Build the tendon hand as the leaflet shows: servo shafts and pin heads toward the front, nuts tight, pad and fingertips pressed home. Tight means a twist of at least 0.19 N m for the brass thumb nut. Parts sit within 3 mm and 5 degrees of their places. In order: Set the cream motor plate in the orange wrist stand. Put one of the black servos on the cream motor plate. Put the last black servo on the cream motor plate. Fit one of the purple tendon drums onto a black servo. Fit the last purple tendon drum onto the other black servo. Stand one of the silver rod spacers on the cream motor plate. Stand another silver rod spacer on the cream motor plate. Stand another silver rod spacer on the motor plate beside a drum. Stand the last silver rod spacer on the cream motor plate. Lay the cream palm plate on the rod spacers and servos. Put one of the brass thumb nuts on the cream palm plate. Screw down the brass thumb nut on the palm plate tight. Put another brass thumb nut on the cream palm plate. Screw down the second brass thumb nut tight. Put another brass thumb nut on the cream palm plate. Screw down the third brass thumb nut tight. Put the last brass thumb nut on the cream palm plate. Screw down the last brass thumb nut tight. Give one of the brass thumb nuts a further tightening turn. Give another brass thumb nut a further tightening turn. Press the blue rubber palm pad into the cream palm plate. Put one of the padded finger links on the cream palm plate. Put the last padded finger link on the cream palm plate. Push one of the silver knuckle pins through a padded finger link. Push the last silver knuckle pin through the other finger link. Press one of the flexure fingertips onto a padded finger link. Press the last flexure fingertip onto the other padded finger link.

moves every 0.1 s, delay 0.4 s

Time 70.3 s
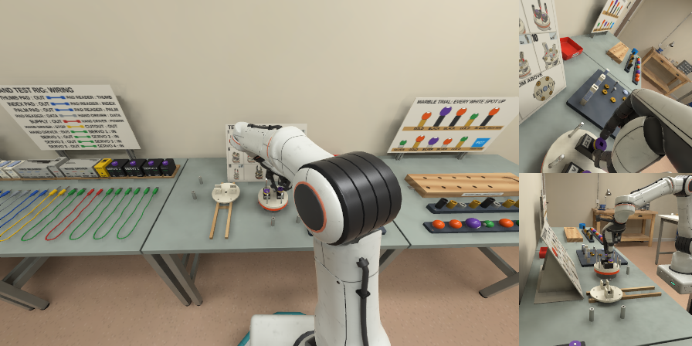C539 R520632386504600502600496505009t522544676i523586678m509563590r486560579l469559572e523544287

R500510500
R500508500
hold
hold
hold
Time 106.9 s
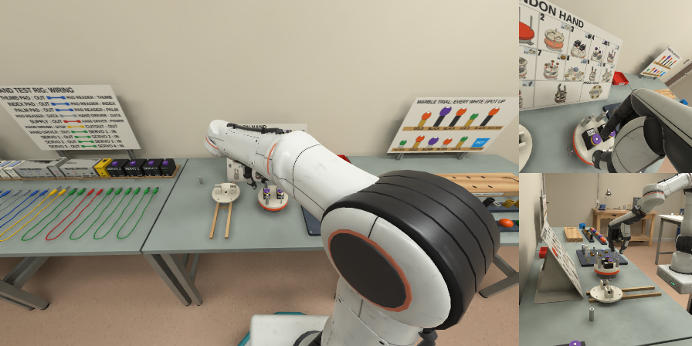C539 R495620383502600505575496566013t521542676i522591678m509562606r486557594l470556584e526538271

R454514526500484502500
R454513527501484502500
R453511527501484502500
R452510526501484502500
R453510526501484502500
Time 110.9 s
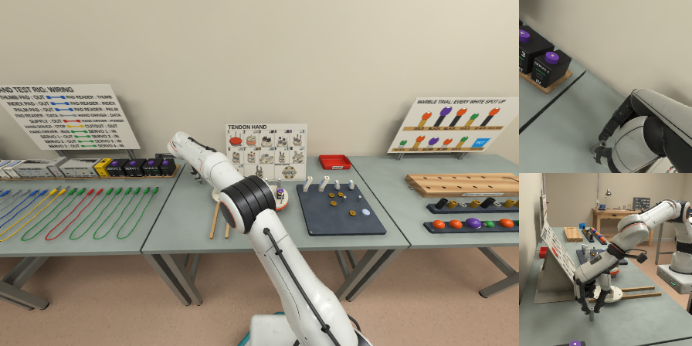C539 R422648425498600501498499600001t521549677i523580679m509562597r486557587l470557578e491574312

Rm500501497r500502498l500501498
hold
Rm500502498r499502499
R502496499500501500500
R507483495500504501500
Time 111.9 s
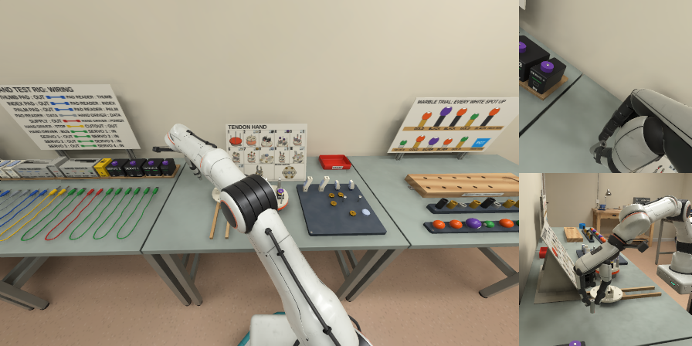C539 R424639424497600501500499600002t521549677i523580679m509565589r486561580l469559572e492572310

R549491478499513499500
R551491479499513499500
R550490478499514499500
R547491477499514498500
R547492477499514498500t503511497r500501499
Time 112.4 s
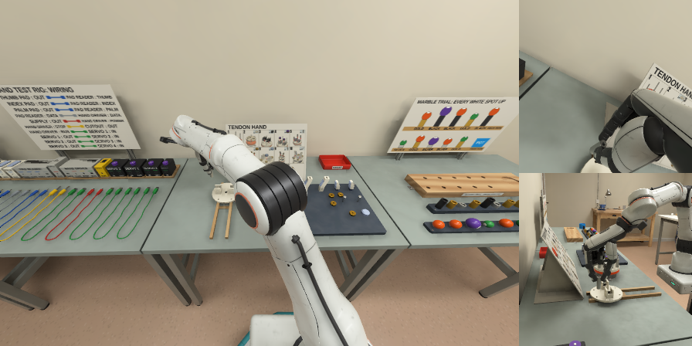C539 R443628415497600503524498597002t521549677i523580679m509565589r486561580l469559572e503556299

R549492475499514498500
R549490475499514499500
R548489477499513499500
R549490476498513499500
R550490475498514498500
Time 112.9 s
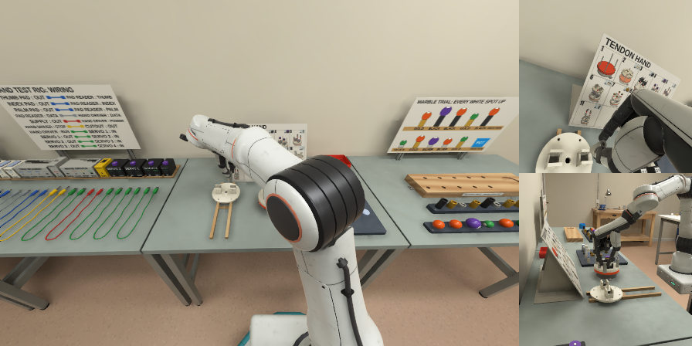C539 R471624401497600504550498587002t521549677i523580679m509565589r486561580l469559572e517543283

R549491477499514498500
R549492478499514499500
R549492478499514499500
R548492479499513498500
R539497483499511498500
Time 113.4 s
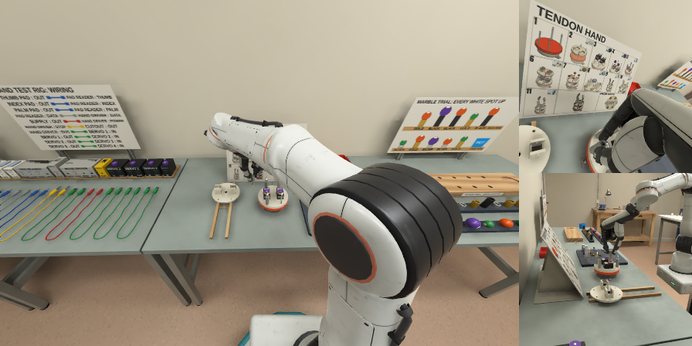C539 R494619390498600504568498574002t521549677i523580679m509565589r486561579l469559572e526539273

R527503488499508499500
R514504494499505499500
hold
hold
hold
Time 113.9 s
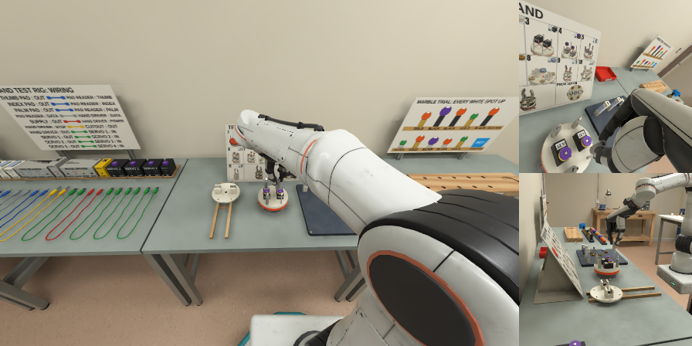C539 R517615379499600505583498555002t521549677i523580679m509565589r486561579l469559572e533537261

R501504499499500498500
R501507498t504512497i501490497
R501506499
R502501500
hold
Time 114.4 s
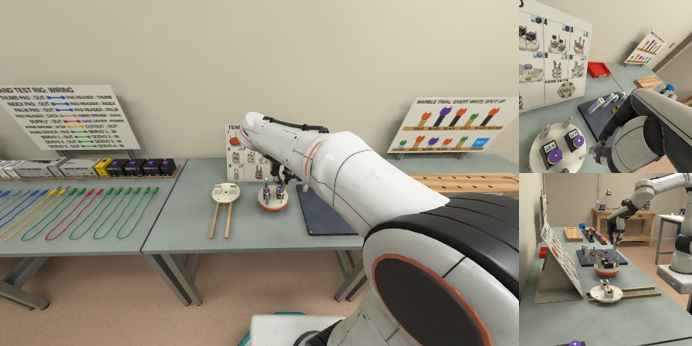C539 R521616377500600504586498552002t521549677i523580679m509565589r486561579l469559572e533537261

R500499500
Rt501511497i502489496
R500500498
R501500497
hold
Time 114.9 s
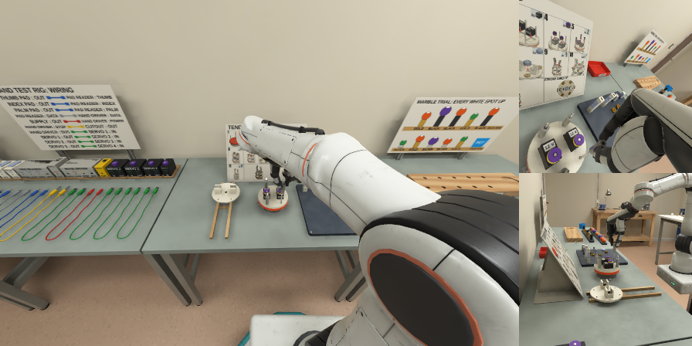C539 R521619377501600503585497552002t523549677i523581679m509565589r486561579l469559572e533537262

R502500499
hold
R502502500
R500503501
R500503500
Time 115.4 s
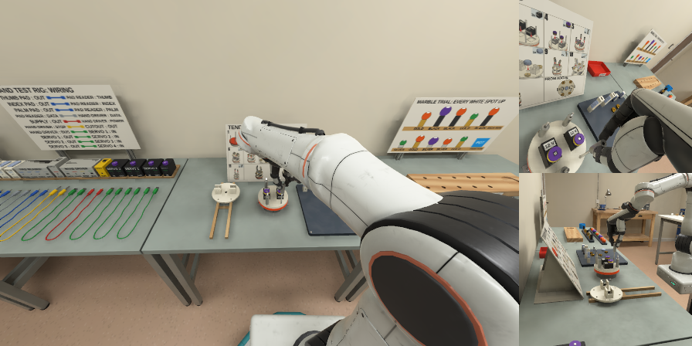C539 R521619377501600503585497552002t523549677i523581679m509565589r486561579l469559572e533537262

hold
hold
hold
R500510500
R500521499501500499500
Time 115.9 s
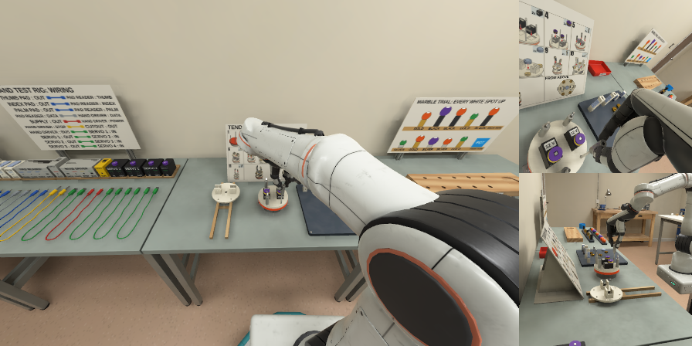C539 R521620377501600503585497552002t523549677i523581679m509565589r486561579l469559572e533537262

R500527498
R500526497500499498500
R501522498
R501517499
R501509499
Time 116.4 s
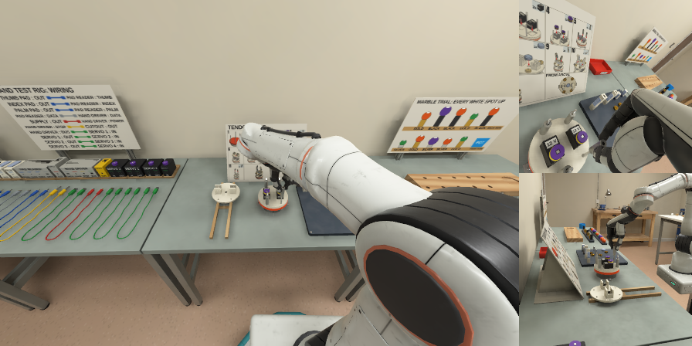C539 R521625377502600503585497552002t523549677i523580679m509565589r486561579l469559572e532537263

hold
hold
Rt500511497
Rt500508498i501492498
Rt500503499i500497499
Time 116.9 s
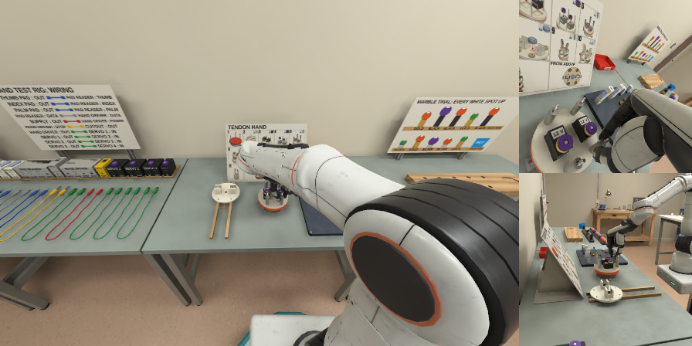C539 R521635376504600503585495553002t523549677i523580678m509565589r486561579l469559572e531537266

Rt500499500i500501500
Rt500499500
Rt500498500i500502500
Rt500498500i500502500
Rt500494500i499507500m500499502r500499502l500499502
Rt500496500m500501505r500500505
Rt499499500m500499507r500498505l501497507
Rm500498511r500495506l501499504
Rr500497506l501498507
Rm499501505r500498505l501499506
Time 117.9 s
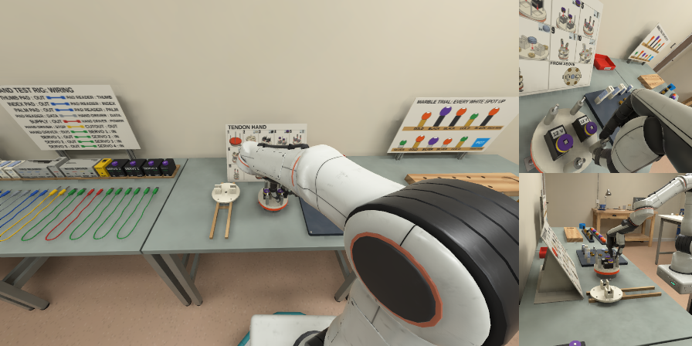C539 R521635376504600503585495553010t523544677i523586679m509564590r486560581l469559573e531537266

Rm499500503
Rm500500503r500500503
Rl500500501
R501497500t499499500i499501500m500500502r500501502
R501482501t499493500i499507500r500501502
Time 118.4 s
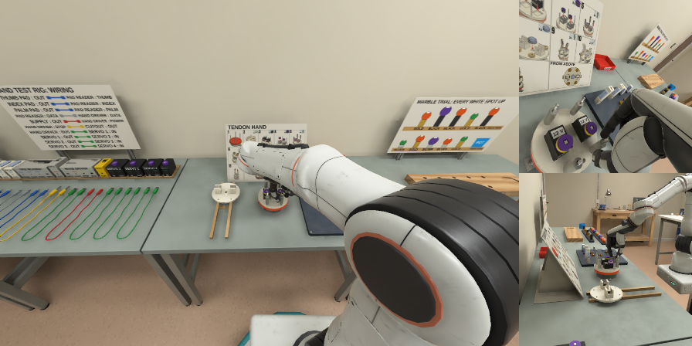C539 R521635376504600503585495553011t522544677i522589679m509562602r486557590l470556582e531537266

R498467502t500487500i500512500
R484463507t500484500i500516500
R469468513t500483500i499517500
R457484516499501501500t500483499i499517499
R451498517t500482499i500517499
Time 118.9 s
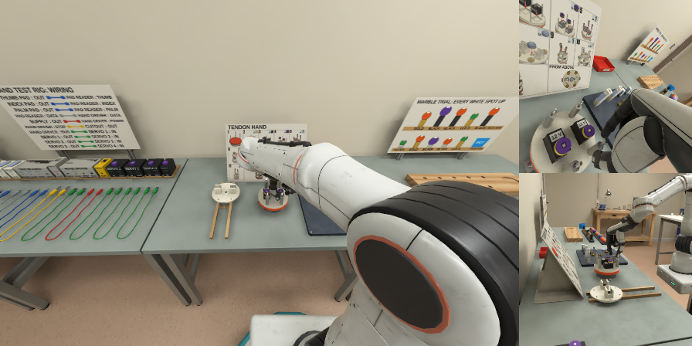C539 R521630377504600503585495553016t521540677i522593679m509562606r486557593l469556584e531537265

R449505519t500482500i500517500
R450505520500499501500t500482500i500518500
R451506520500499502500t500483500i500517500
R451507521t500483500i500516499
R448507520500500502500t500486499i500512498
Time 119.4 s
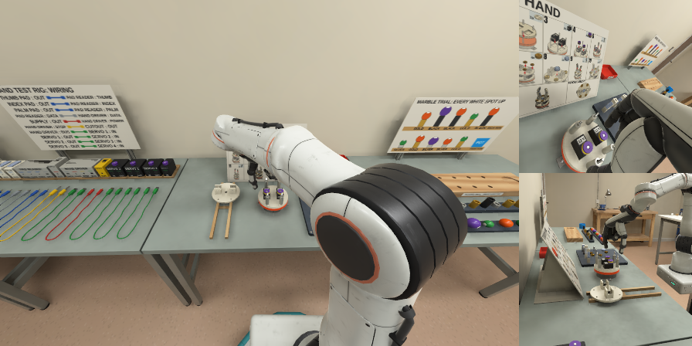C539 R501620385503600503586496551058t521513676i521621678m509562606r486557594l469556584e525539274

R447508519
R451513518500500502500
R458520517500499503500
R472526512
R485527506
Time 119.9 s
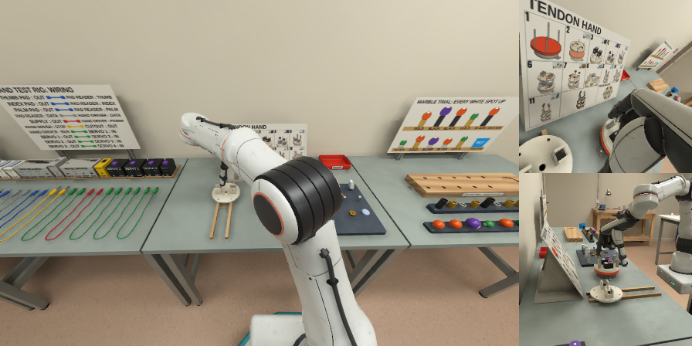C539 R474624397502600502586497551098t521485675i521647677m509562606r486557594l469556584e509549292

R495517502
hold
hold
R501499499
hold
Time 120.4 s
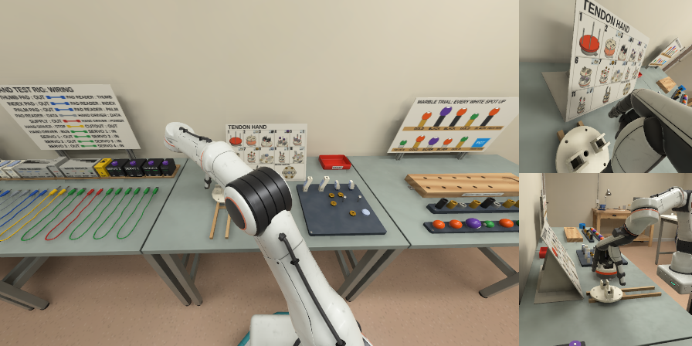C539 R457636403501600501585498552099t521484675i521648676m509562606r486557594l469556584e496562303

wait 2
Ri501500500
Ri502500500m500500509r500499503l501500501
Ri505501500m498510538r499499526l502495511
Ri507501500m497546563r497520560l501504543
Ri506501500m497581557r495570572l494543566
Rm499572530r497585548l487586549
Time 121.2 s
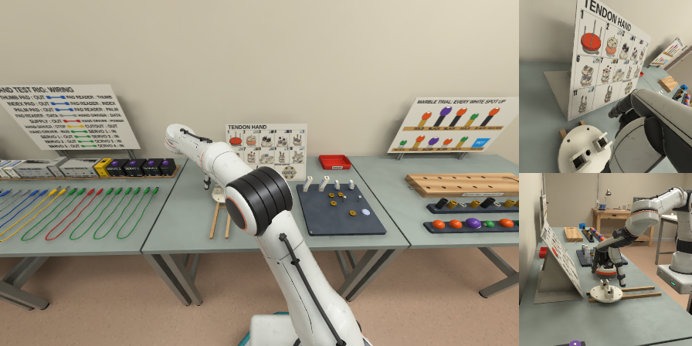C539 R457636404500600502585499552100t521484675i521648676m509562606r486557594l469556584e496562303

Rr499567515l490581516
Rm500514500l498546492
Rm500505500r500512498l501514493
Rl500509495
hold
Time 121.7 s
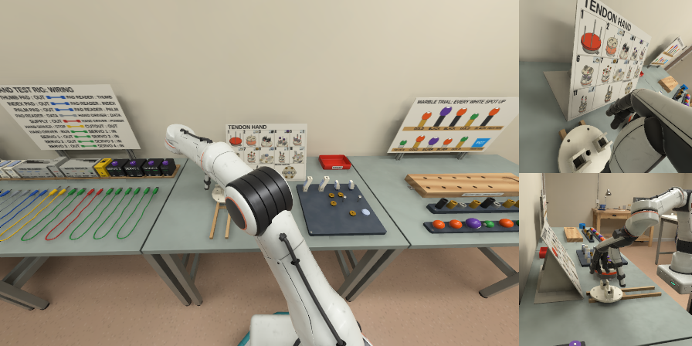C539 R457636404500600502585499552136t521484675i529649676m505636678r481618674l461597656e497562303

hold
hold
hold
hold
hold
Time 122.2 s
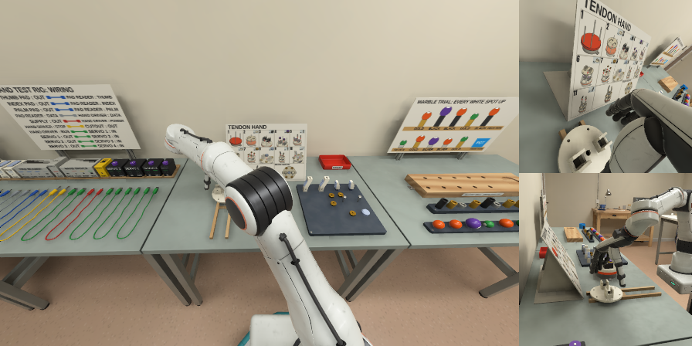C539 R457636404500600502585499552136t521484675i529649676m505649678r482650672l461643648e496562303

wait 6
R501511498
R501523497
R502531497
R502531498
R502526499
R501518500
R501507500
hold
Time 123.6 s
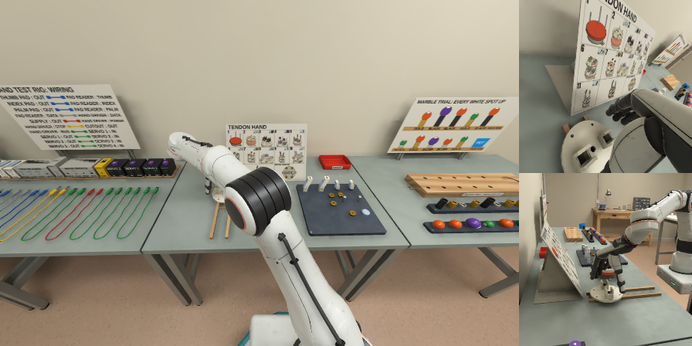C539 R457647403500600502585499552136t521484675i529649676m505649678r482650672l461643648e496563304

hold
R501499499
hold
hold
hold
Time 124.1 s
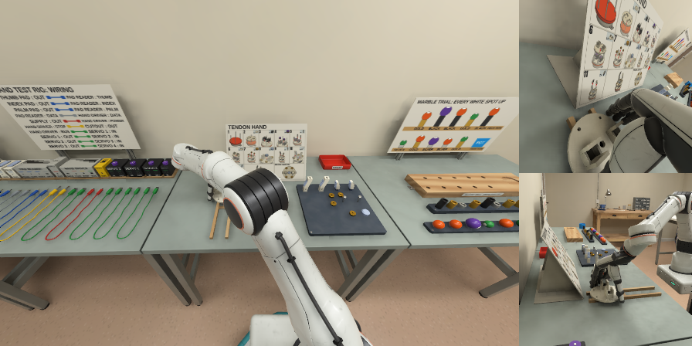C539 R457654403500600502585499552136t521484675i529649676m505649678r482650672l461643648e495564305

Rt500509502i500492502m500497500r501496500l500496502
Rt500511502i500490502m500495500r501494500l500494503
Rr500494500l500494503
Rt500501501i500499501m500495500r500494500l500494502
Ri500499501m500495500r500494500l500495502
Rm500495500r500494500l500498501
Rt500508502i500496501m500499500r500498500l499507497
Rt500522504i500490502m500497500
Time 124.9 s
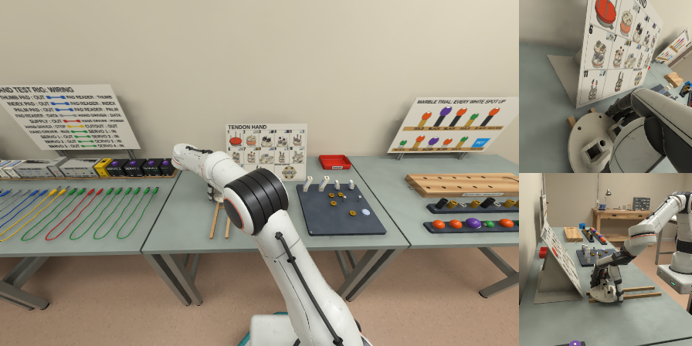C539 R457654403500600502585499552133t521490676i530643677m505644678r482644672l461635652e495564305

Rt501535504i500483503m500493500
R501498499t501537504i499481504m500490501
R501492499i499479504
R501485498t501533503m501488501
R501481498
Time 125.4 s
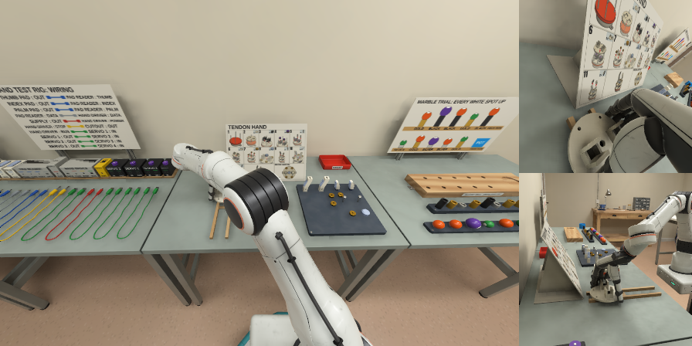C539 R457654403500600502585499552131t521490677i530643678m505642678r482638672l461634652e495564305

R501481498
R500489499
R500496499
hold
hold
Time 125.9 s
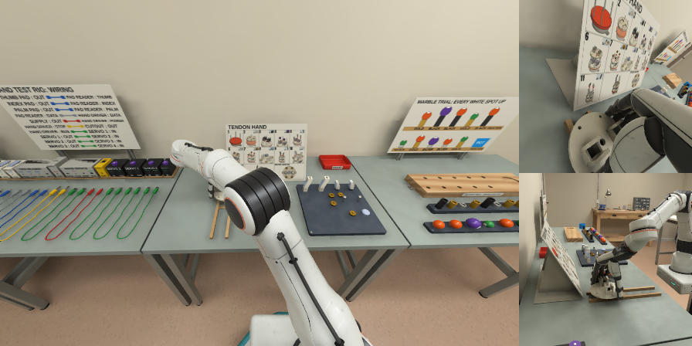C539 R457649403500600502585499552129t521494678i530645678m505643678r482638672l461635652e496563304

R505481498
R511465496
R523456494
R533461491
R542468489
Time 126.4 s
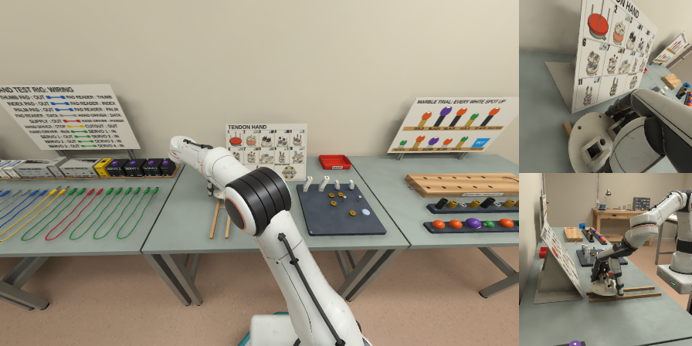C539 R457646403500600502585499552129t521494678i530645678m506643678r482638672l461635652e496562303

R546475487500501500500
R550482486
R551485485
R551488485
R550489486
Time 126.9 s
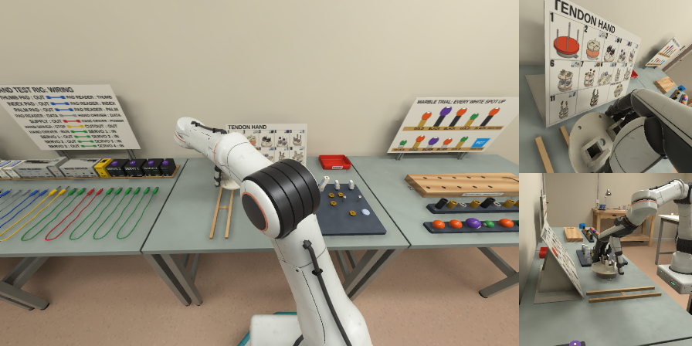C539 R471628399499600503585499552129t521494678i530645678m506643678r482638672l461635652e506552295

R551491487
R548495488
R536507491
R521517496
R509514499
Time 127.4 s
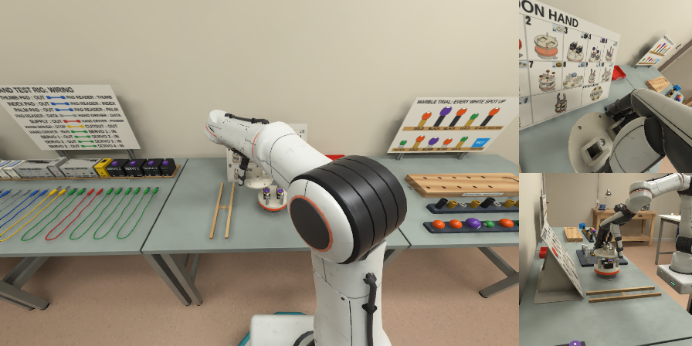C539 R497620391499600503586500552129t521494678i530645678m506643678r482638672l461635652e522541281

hold
hold
hold
hold
R499504499
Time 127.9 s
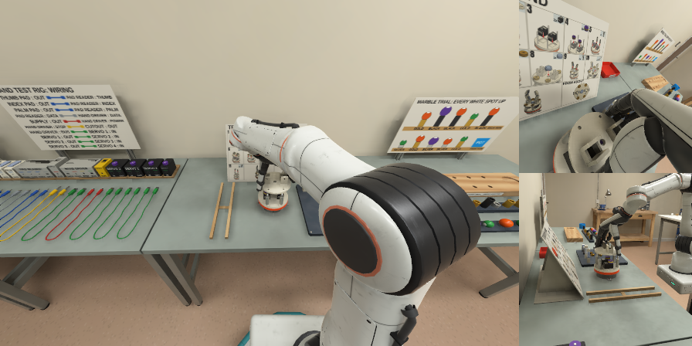C539 R513625388499600502586500552129t521494678i530645678m506643678r482638672l461635652e527539274

R498508499
R499507500
R501502501
hold
R499499499t501532503i498477504
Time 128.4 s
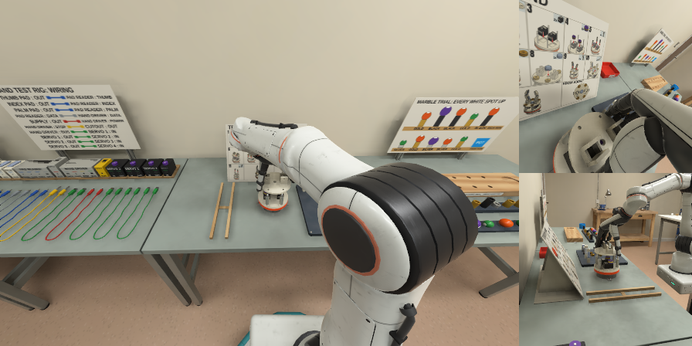C539 R513626388500600502586499551129t521494678i530645678m506643678r482638672l461635652e527539275

hold
R499499498
hold
R500499497
R501499498
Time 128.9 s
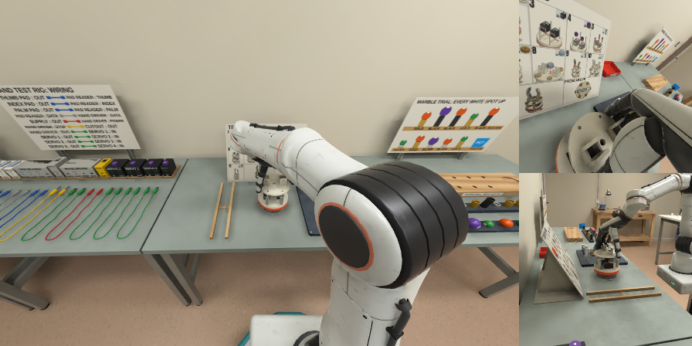C539 R512627388500600502586499552129t521494678i530645678m506643678r482638672l461635652e527539275

R502499499
R502500499
R501502500
hold
R501500499
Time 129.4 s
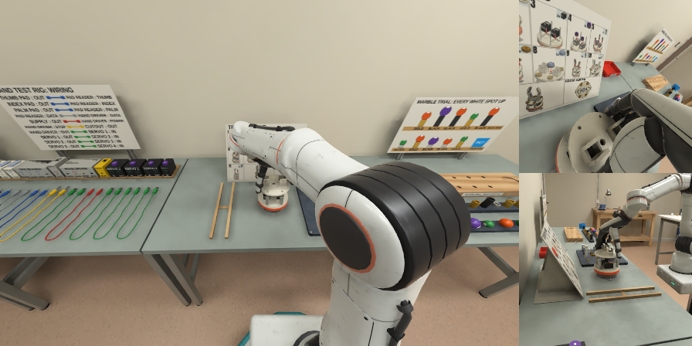C539 R512627388500600503586499552129t521494678i530645678m505643678r482638672l461635652e527539275

hold
hold
R501502500
R502505499
R501504497
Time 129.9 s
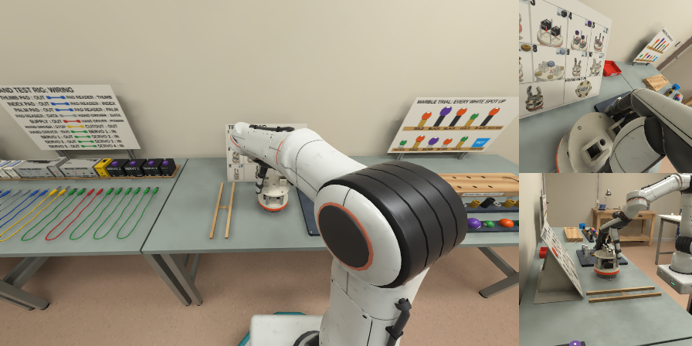C539 R512628388500600502586499552129t521493678i530644678m505643678r482638672l461635652e527539275

R501501497
R501500499
R501500502
R499500501
R498498498
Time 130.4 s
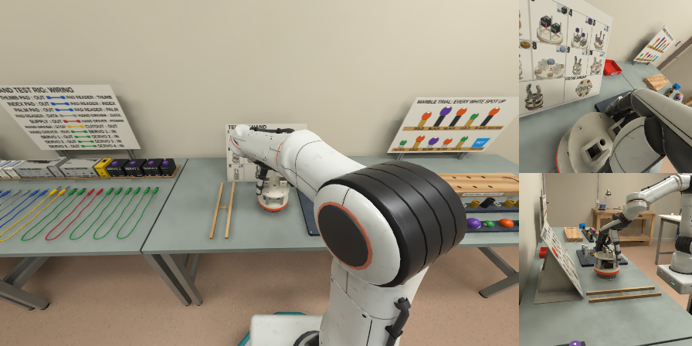C539 R513630388500600503586499552129t521493678i530644678m506643678r482638672l461635652e527539275

R501498498
R503499498
R502502499
R500505498
R499504498
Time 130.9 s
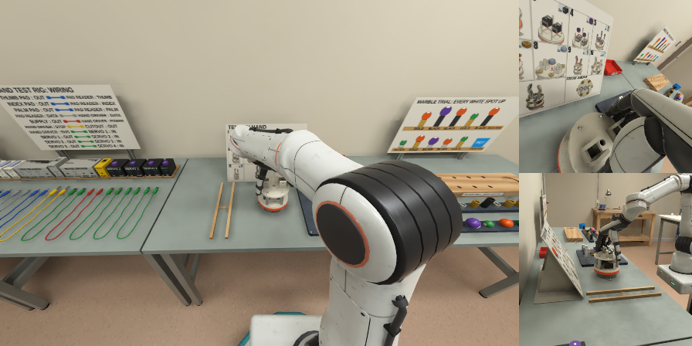C539 R512630388500600502586499552129t521493677i530644678m505643678r482638672l461635652e526539276

hold
hold
R501500498t501523503i498483503m501491501l500503499
Rt500508501i499494501m500497500l500501500
Rt500499500i500501500m500501500
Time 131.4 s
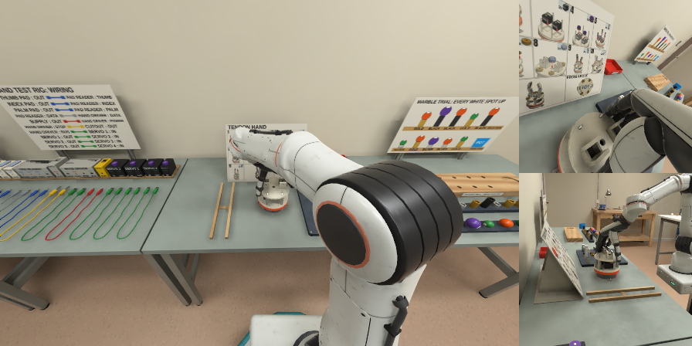C539 R512632388500600503586499552129t521493678i530644678m505643678r482638672l461635652e526540276

Ri500501500m500501500r500502500
Rt500499500m500502500r500503500l500502499
Rt500499500i500501500m500502500r500503500l500504498
Rt500497499i500502499m500504500r500504500l499505498
Ri500502499m500503500l499505498
hold
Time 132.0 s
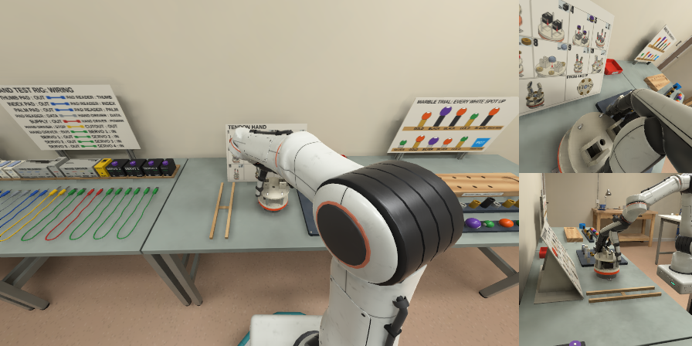C539 R512632388500600503586499552134t521490677i530647677m506645678r482640672l462634652e526539276

Rr500502500l500502499
Rt500498500r500506500l500505498
Rt500497500i499499501m500501500r500506500l499508496
hold
Rt500499500
hold
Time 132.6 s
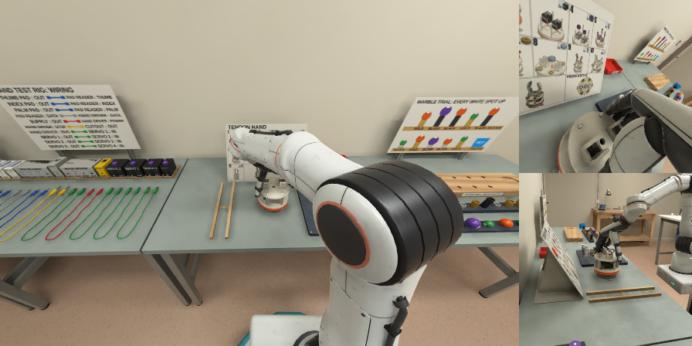C539 R512632388500600502586499551136t521488676i531649676m506648678r482644672l461639650e526540276

hold
hold
hold
hold
hold
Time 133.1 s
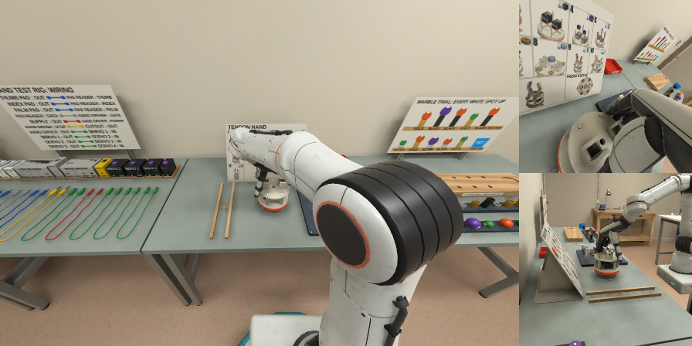C539 R512632388500600502586499551136t521485675i530648677m505649678r482650672l460647646e526540276

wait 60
R500482499
R500465499
R500459499
R501465499
R501479500
hold
hold
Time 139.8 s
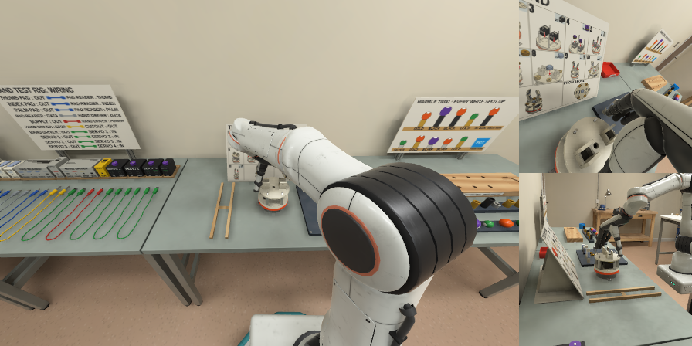C539 R512623387500600503586499551136t521485675i530648677m505649678r482650672l460647646e527539274

hold
hold
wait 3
Ri499500500m500495500r500499500
Ri497500500m500466495r500478502l501494503
Ri494500500m501428470r500440488l504460509
